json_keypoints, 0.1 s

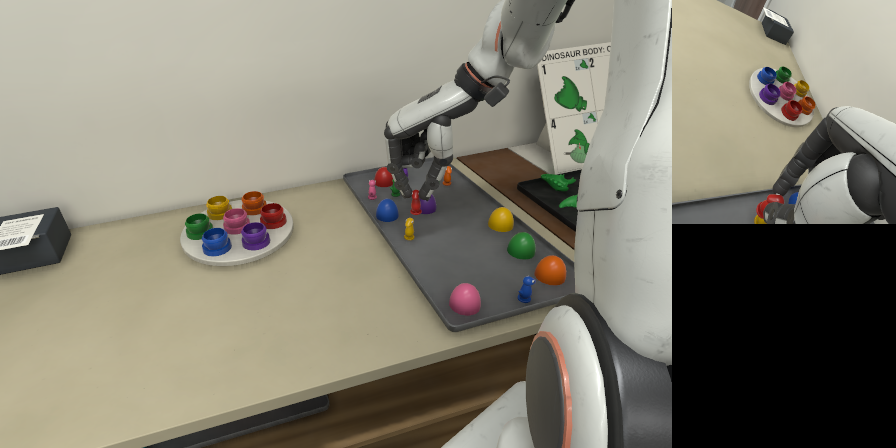R 533 -289 136, 0 0 -100, 84 55 0, 1, tips 22 49 177, 23 80 178, 9 63 95, -15 59 84, -31 57 76. Base. Camera 42 215 521, 70 -47 -55, -59 -81 -6
{"arm": {"points": [533.4, -289.3, 256.4, 524.0, -294.9, 136.5, 541.9, -283.1, 136.4], "thumb": [21.7, 48.7, 176.6], "index": [22.7, 79.9, 178.3], "middle": [9.3, 62.9, 94.8], "ring": [-14.5, 59.1, 83.6], "little": [-30.6, 57.3, 76.5]}, "base": [0.0, 0.0, 0.000]}

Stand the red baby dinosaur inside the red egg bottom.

{"arm": {"points": [545.7, -281.4, 260.7, 536.7, -286.6, 140.7, 553.7, -275.6, 140.6], "thumb": [21.5, 53.9, 175.3], "index": [23.2, 75.4, 176.9], "middle": [9.2, 62.8, 94.5], "ring": [-14.8, 59.6, 83.1], "little": [-29.9, 57.2, 76.6]}}
